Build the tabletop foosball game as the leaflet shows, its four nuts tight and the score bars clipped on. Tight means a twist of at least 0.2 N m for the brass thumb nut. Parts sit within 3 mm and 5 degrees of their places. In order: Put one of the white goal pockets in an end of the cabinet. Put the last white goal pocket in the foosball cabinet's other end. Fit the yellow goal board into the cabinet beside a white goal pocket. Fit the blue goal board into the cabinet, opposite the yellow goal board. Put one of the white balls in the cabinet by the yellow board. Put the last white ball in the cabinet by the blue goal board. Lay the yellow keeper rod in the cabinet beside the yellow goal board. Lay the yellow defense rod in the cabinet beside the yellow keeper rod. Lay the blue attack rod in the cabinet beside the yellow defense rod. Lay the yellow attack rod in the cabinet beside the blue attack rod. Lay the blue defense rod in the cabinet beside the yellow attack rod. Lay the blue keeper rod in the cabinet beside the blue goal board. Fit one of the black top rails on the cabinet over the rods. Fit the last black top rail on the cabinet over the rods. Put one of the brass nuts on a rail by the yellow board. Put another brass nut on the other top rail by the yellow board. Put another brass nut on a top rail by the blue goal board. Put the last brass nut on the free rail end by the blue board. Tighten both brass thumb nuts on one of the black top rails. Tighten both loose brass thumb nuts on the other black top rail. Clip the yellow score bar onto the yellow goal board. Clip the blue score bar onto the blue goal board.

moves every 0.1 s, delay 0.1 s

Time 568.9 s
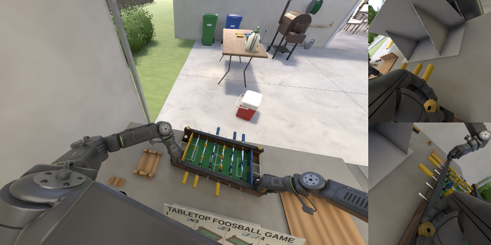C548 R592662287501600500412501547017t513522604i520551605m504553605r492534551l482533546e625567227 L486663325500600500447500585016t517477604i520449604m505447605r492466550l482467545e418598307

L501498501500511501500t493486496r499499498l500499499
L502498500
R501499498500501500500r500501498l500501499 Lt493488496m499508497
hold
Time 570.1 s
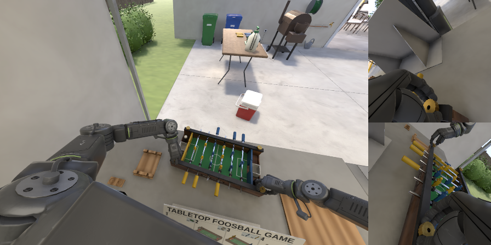C548 R591662287500600501423499563017t512523604i520551605m504554606r491535547l482535543e625566223 L485662326500600500469500595017t513475604i520448605m505445606r491465548l482466543e422593313

hold
hold
Rm500489495r500501500
L500499499
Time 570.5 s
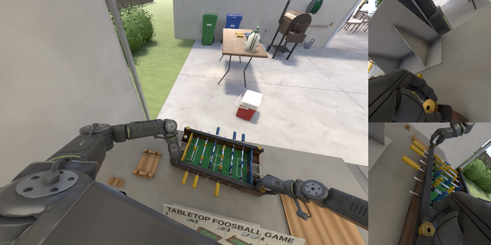C548 R591662287500600501423499563017t512523604i520551605m504554606r491535547l482535543e625566223 L485662326500600500469500595017t512475604i520449604m505444606r491465548l482466543e422593313

hold
hold
hold
R501499499500497500500t500508498i499496498m500493497 L503498500500498500500t498493498i500502499m500506498
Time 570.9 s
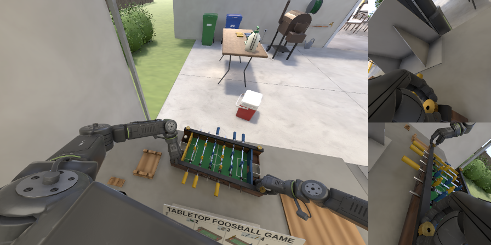C548 R591662287500600501423499563017t512523604i520551605m504554606r491536547l482535543e625566223 L485662326500600500469500595016t511475604i520449604m505444606r491465548l482466543e422593313

R501499499500494500500t500501500i500499500m500499500 L505497500500494500500t500499500i500501500m500501500e501496503
R501498499500487499500t500499500i500501500m500501500 L505497501500487500500t500501500i500499500m500499500e496490504
R501498499500479499500t500498500i500501500m500501500 L504496500501479500500t500501500i500498500m500499500e488485503
R501497499500469500500t500498500i500501500m500502500 L502497500501463500500t499501500i500498500m500498500e475487494
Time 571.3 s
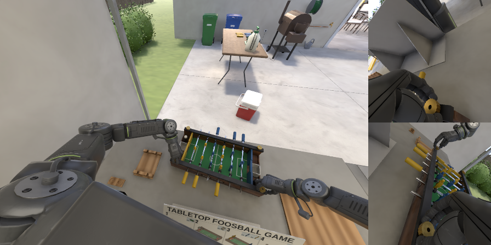C548 R592662287500600501418500557020t513521605i520553606m504555606r491536547l482535543e625567224 L486662326500600500461500592020t512478604i520447605m505443606r491465548l482466543e422592314

R501498499500461500500t500497500i500502500m500502500 L500497499501449500500t499502500i499498500m500497500
R500498499500456500500t500493500i500509499m500508499r500499502l500499502 L499498499500438499500t500507500i499493500m500493500r500500501l500500501
R499498499500454500500t500493500i500512499m500508499r500498503l500499503e492506532 L498498499500433499500t501509500i499490500m500494499r500502503l501502502
R499499499500453500500t500496500i500509499m501506499r500498505l501498505 L498499499500432499500t501506500i500492500r500501505l500501504
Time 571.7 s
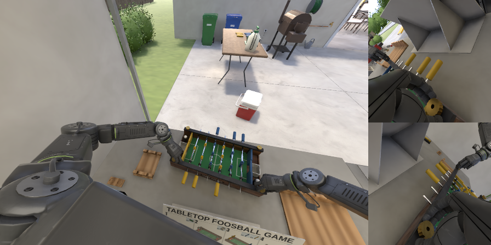C548 R592661287500600501402500518031t513517605i520559605m504560606r491535548l481535544e624569229 L486661326499600501419498558030t512482604i520441605m505438606r491465548l482466544e411588310

R499499499500453500500i500503500l500499502 L499499498500432499500
R500500500500454500500l501498503 L500499497500434498500r500500503l500500502e476504472
R500500500499456499500r500500502 L502498496501436497500l500500501
R500500499499456499500l501499502 L502498497501436498500r500500502l500500501
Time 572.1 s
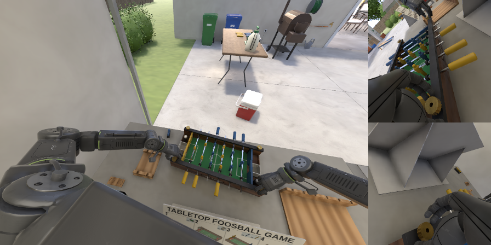C548 R592661287499600501406499466038t513514604i520565605m505564605r491534552l482533548e621571239 L485662326498600499401497487038t512486604i520435605m505435605r491466553l482467547e401585303

R499500499500455499500r500500502e485500533 L501498499502434498500l500500501
R499500499500453499500r500500502 L500499501503432499500r500500502l501500501
R499501500500454499500l500501501e483493534 L499499502503431499500l501500501
R500501500499462499500 L499500502503443500500l500500501
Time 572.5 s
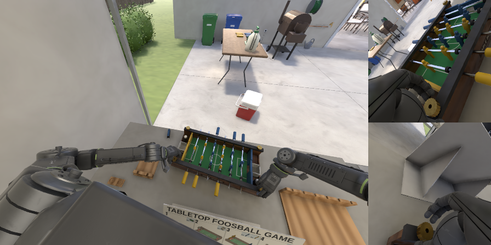C548 R592662287499600501434500425038t513514604i520565605m505564605r491534555l482532549e616571249 L486662325500600498434498425039t512486604i520435605m505435605r491466555l482467549e399596291

R500501500499473499500e488493522 L498500501502459500500l500500501
R501500499500482499500 L499500499501474501500l500500501
R500500499500487500500 L499500499501482501500
R500500499500489500500 L499500499501485501500
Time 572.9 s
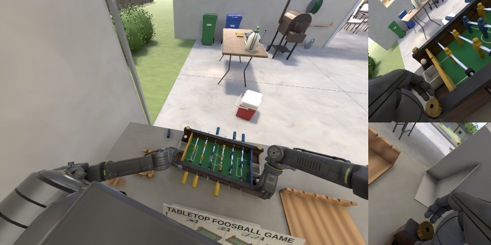C548 R592662287499600500461500408038t513514604i520565605m505564605r491534555l482533550e613569257 L486662326501600499475500403039t512486604i520435605m505435605r491467556l482467550e406608283

R500500499500489500500 L499500499501486501500
R500500499500489500500 L503499499501487500500e516515491
R499500499500489500500 L516494501502489497500e540540450
R500500499500490499500 L504499500500488499500e560552410
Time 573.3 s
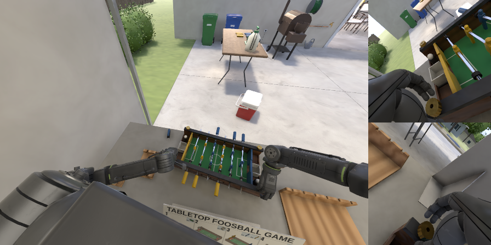C548 R592662287499600500473500404038t513514604i520565605m505564605r491534555l482533550e612569258 L487662326500600500490500400039t512486604i520435605m505435605r491467556l482467550e410612281

R500500499 L493503498499490501500e554542412
Le533521443
R499499499500499500500 L489504497
hold
